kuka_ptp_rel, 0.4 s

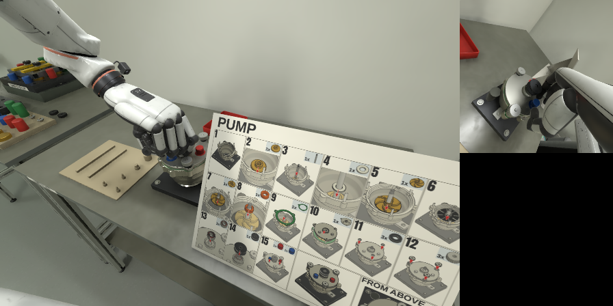R joints -20 20 113 -62 87 101, 502 21 984, -14 -5 -99, 1 -100 5, 13, tips 24 43 155, 24 93 157, 9 61 106, -14 57 94, -30 56 84. Torso joints 586. Camera 136 -216 1321, 76 17 -63, 18 -98 -5

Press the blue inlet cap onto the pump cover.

PTP_REL {A1 0.15, A2 -0.05, A3 -0.50, A4 -0.07, A5 0.89, A6 -0.50}
GRIP(12.1)
SET_index({index_x -0.3, index_y -1.3, index_z -0.2})
